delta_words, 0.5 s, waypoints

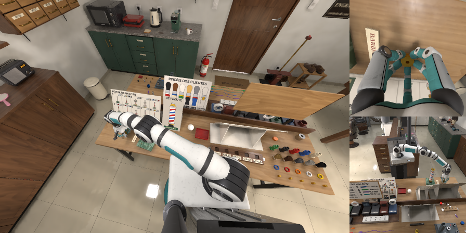R -416 899 416, -1 100 0, -56 0 83, 27, tips 0 -22 145, 20 -7 144, 13 17 145, -13 17 145, -21 -7 144. Base. Camera 936, 0 84 54, 100 0 0

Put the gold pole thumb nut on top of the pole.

R right 78 up 167 near 18 ccw 34 close 15t500505498i492503496m494494496r506494496l507502497 B500500500
